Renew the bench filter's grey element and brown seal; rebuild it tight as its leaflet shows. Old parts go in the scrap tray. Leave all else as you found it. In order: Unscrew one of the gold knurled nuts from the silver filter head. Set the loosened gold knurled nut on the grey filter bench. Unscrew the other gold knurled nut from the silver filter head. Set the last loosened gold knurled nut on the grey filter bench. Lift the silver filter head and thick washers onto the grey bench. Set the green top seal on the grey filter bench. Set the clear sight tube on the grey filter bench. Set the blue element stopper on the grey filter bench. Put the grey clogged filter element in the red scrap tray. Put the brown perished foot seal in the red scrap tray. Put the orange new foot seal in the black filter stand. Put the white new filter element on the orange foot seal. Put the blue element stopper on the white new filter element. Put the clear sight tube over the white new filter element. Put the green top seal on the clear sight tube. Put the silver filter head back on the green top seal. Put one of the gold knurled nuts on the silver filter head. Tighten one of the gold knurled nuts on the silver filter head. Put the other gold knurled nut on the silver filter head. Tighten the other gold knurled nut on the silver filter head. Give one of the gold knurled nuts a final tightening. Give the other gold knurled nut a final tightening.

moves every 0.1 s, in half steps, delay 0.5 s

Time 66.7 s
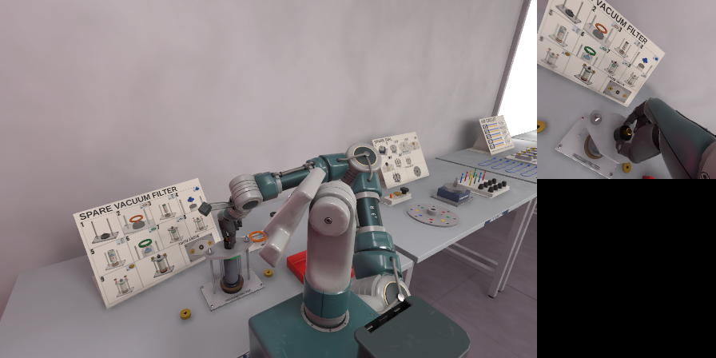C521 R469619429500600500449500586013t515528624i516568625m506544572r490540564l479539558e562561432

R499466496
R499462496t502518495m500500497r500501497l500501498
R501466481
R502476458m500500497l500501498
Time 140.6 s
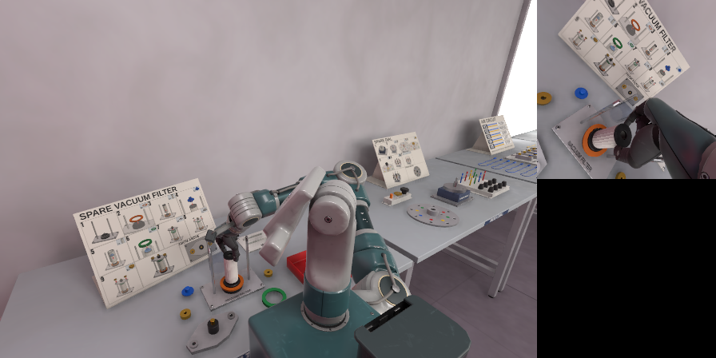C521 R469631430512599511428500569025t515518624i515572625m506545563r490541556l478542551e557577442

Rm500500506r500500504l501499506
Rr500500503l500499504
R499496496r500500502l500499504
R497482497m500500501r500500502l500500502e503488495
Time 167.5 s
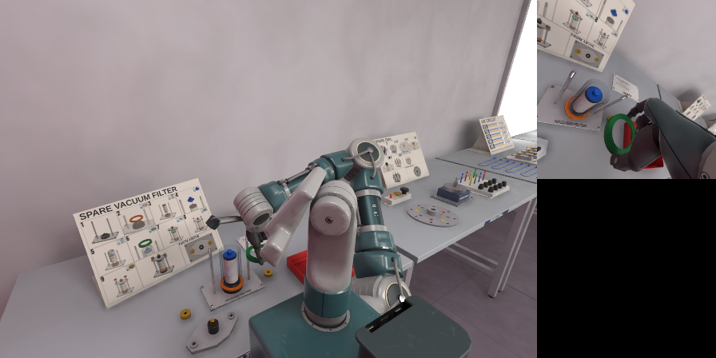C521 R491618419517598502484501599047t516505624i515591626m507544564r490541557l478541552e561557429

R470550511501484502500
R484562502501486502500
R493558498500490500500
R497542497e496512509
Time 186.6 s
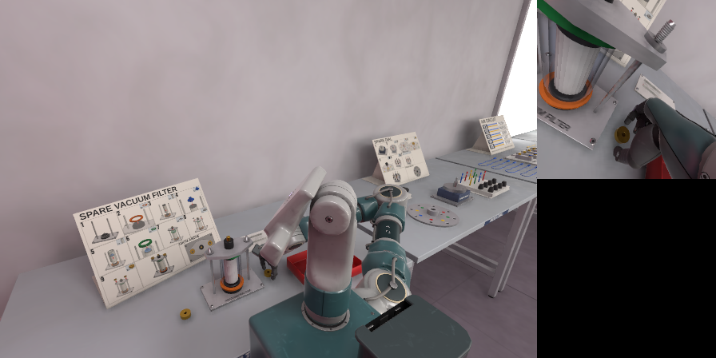C521 R498660444500600500449500586028t515517624i516576626m506543574r490540566l479539559e591596442

Rt500504500i499495500
Rt500504500i499495500
Rt500504500i500494500
Rt500504500i500494500
Rt500499500i501493500
Rt500505499i501493498m500500499
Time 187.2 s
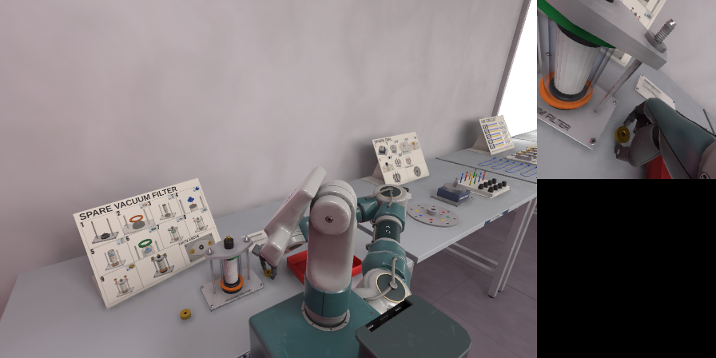C521 R499660444500600500449500586021t515521624i516572626m506543574r490540566l479539559e591596442

Rt501512497i502488496m500500497r500500497l500500498
Rt502520494i502485494
Rm500500497r500500497l501500497
R499490498500498500500t502519495i502484495m500500497r500500497l501501497
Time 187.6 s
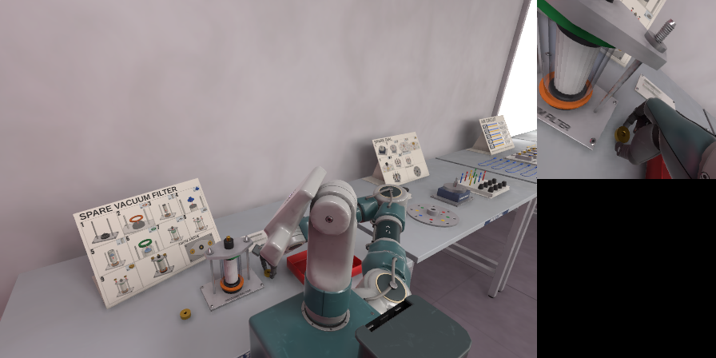C521 R499660444500600500449500586015t515525625i515567626m506543574r490540566l479539559e591596442

R499474498t501517496m500500497r500500497
R499454498500494500500m500500497r500500497l500500498e513480488
R498434499500486500500m500500497r500500497l500500498e522474483
R496418499500478500500e526476480
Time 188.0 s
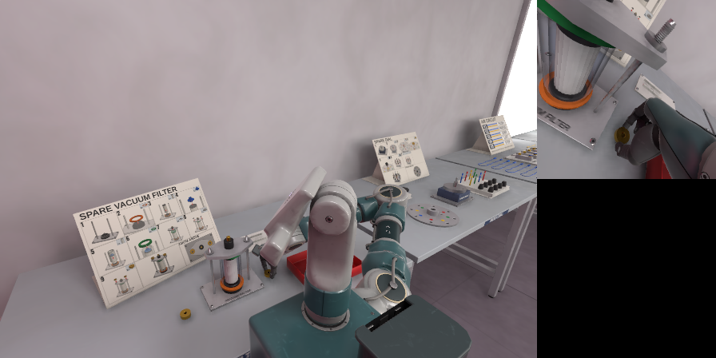C521 R499660444500600500449500586014t515525624i516564625m506543572r490540564l479539558e591596442

R496408499500472500500m500500497r500501497l500501498e527478480
R496404499500468500500e526480480
R493406498501466502500e520482482
R488412495501464502500t502517496m500501498r499501499l500501499
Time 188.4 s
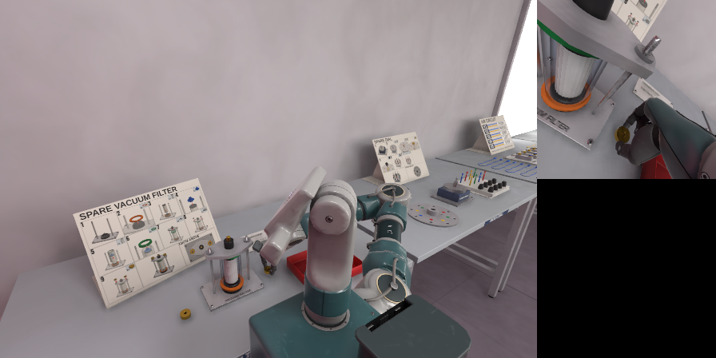C521 R499655444500600500447500585013t515526624i515565625m506544568r490540560l479540555e593594440

R483416492500464500500
R473418487500466500500
R461420480500466500500t503517495m500501499r500502499l500501499
R454428476502468499500
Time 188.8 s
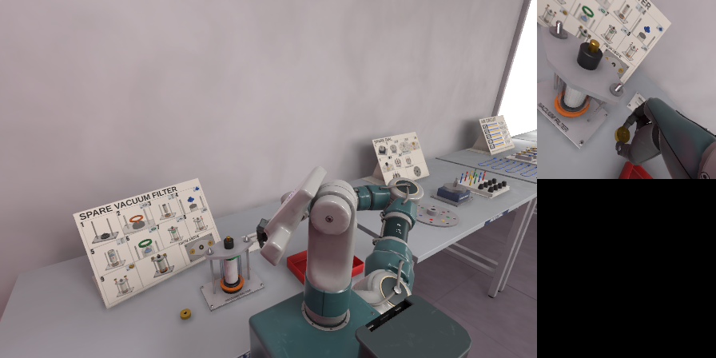C521 R498636444500600499431501573013t515526624i515565625m506544565r490541557l479540553e598588436

R451440475502474499500e456468506
R458460477500482500500e462474505
R465480481498488501500e472486504
R478502488
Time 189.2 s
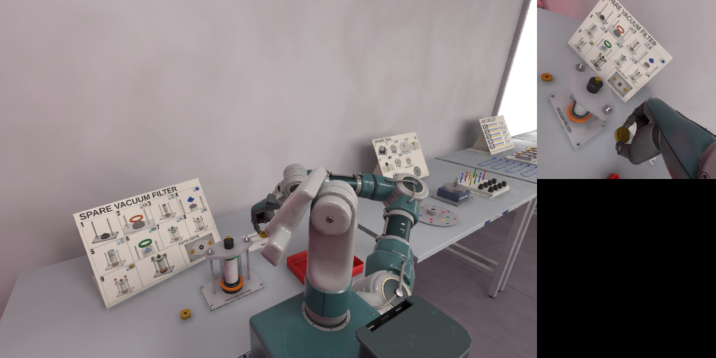C521 R494618443500600499415500553013t515526624i515565625m506545563r490542557l478541552e597584435

R492516494501498502500
R499516496
R501510498
hold
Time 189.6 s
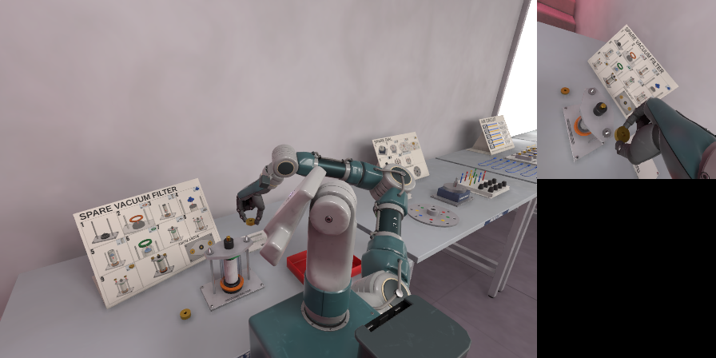C521 R485606439501600500406501535014t516526624i515565625m506545563r490543556l478542551e587577437

hold
hold
hold
R499510496
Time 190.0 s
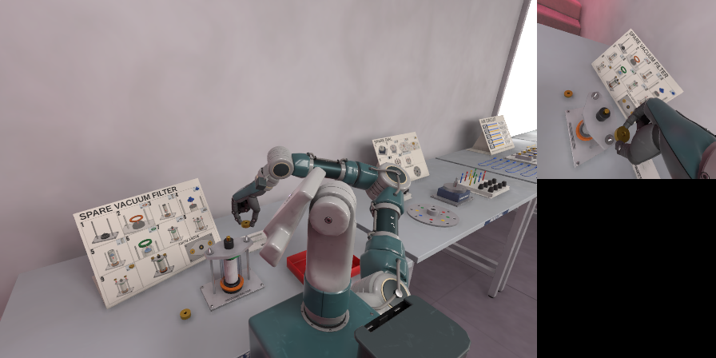C521 R482607437500600500405500532014t516526624i515565625m506545563r490543556l478542551e585578437

R499522496
R499528496
R499528496t501517495
R499524496
R501520496
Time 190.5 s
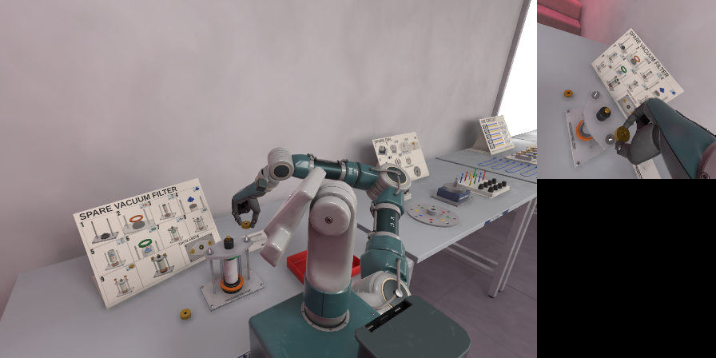C521 R482608438500600500405500532014t516526624i515565625m506545563r490543556l478542551e585578437

R501516496
R499512498500502500500
R499506498500516500500
R499502496499532498500
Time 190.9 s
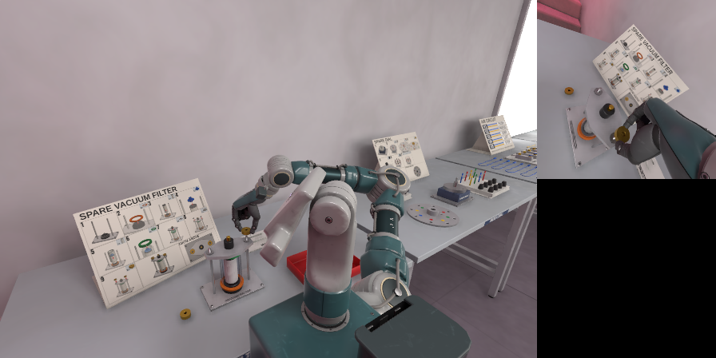C521 R482614437500600500405500532014t516526624i515565625m506545563r490543556l478542551e586580438

R499500496501548498500e487464489
R499500498501560498500
R499500496500564500500
R499500498500564500500
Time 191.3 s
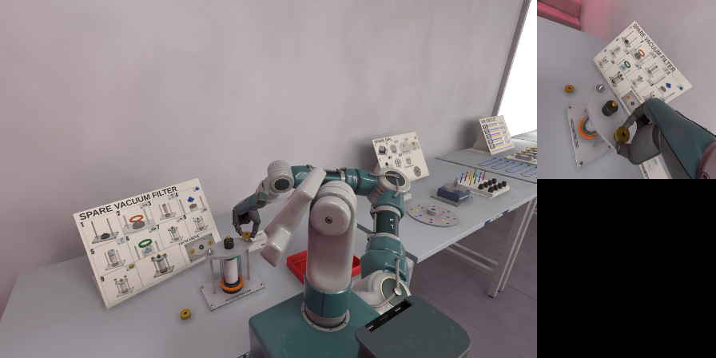C521 R482617437500600499406500534014t516527624i515565625m506545563r490543556l478542551e586582439

R499500498500550500500
R499500498502534499500e474472489
R499500498502518499500
hold
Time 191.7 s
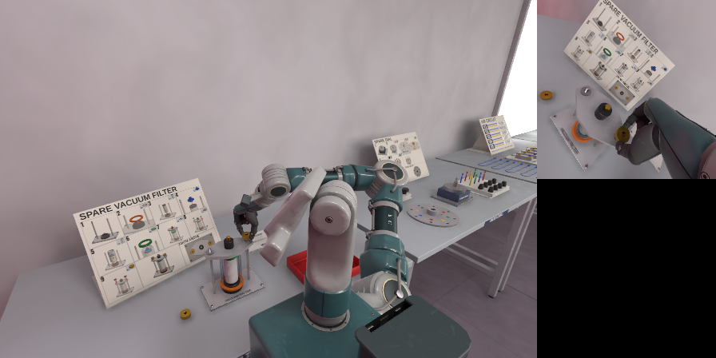C521 R482617437500600500425501566014t515527624i515565625m506545563r490543556l478542551e583575437

hold
Rt502513497i502487496
Rt501504499i501496499
Rt500499500i500501500
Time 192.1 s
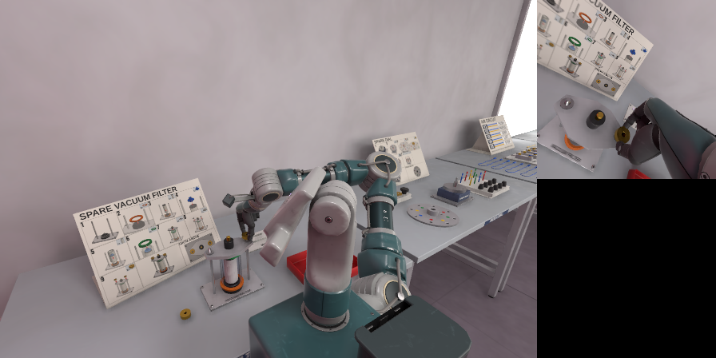C521 R482617437500600500450500587014t515526624i515565625m506545562r490543556l478542551e577569435

Rt500499500i500501500
Rt500499500i500502500
Rt500498500i500502500
Rt500495500i500507500m500499502r500499501l500499501
R499500496t500491500i499509500m500499505r500499502l500500503
Rt501494500m500499506r500498506l500499504
Rt501498500m500500506r500499504l501498506
Rm500500506r500499507
Rt500501500m500500505r500499505l500499502
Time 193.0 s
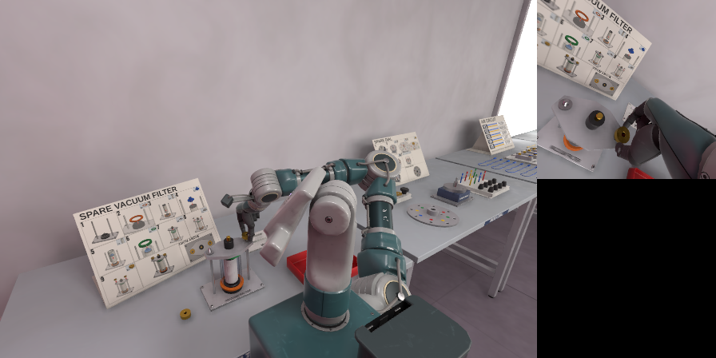C521 R482617437500600500451500587018t514523624i516567626m506545562r490543556l478542551e576568435

R501500496l500500502
R508502483m500500502
R516502470499500498500r500500501
R533500470
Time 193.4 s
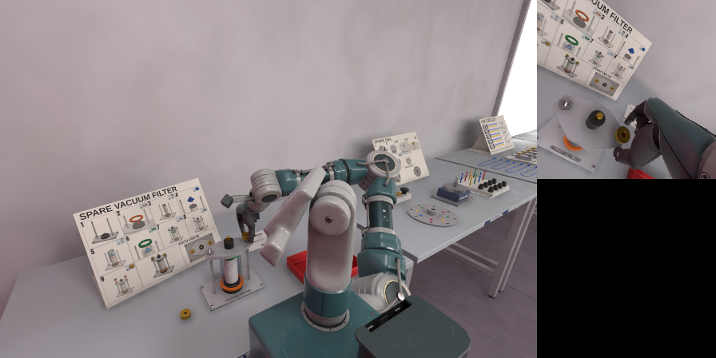C521 R482618437500600500451500587028t515516624i515576626m506544569r490541561l478541555e576568435

R547500474l501499501
R541500468i501491499
R515500458i502488499
R477500465i502489499
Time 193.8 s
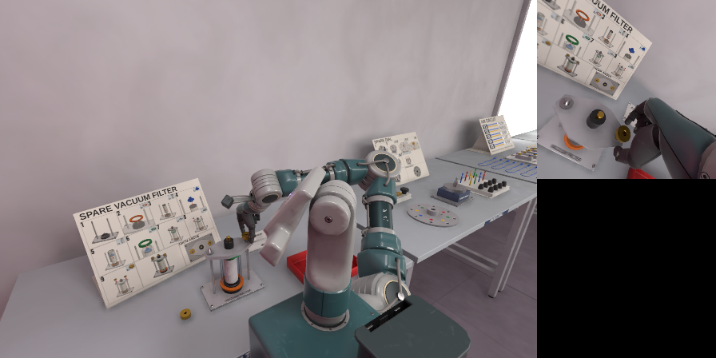C521 R483618436500600500451500587028t515517624i515576626m506544573r490540565l478540558e576567434

R453500480i502494500
R446502507e457488504
R458504527498500501500i501504501
R489502534i500508502
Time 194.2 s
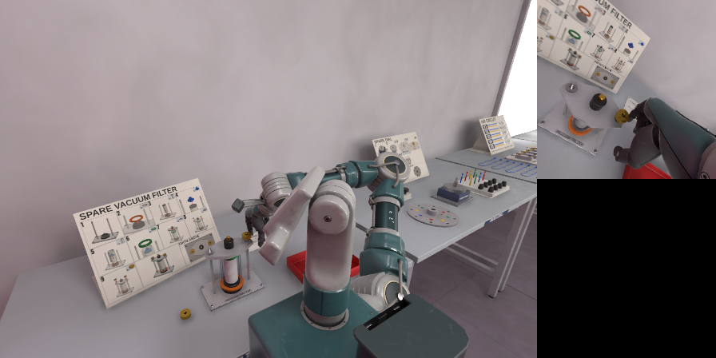C521 R491618431500600500451500587031t515517624i513582625m506544574r490540566l479539560e583568433

R520502532i499511502
R544500516i498511501
R560502497i497507500
R549502474i497496499
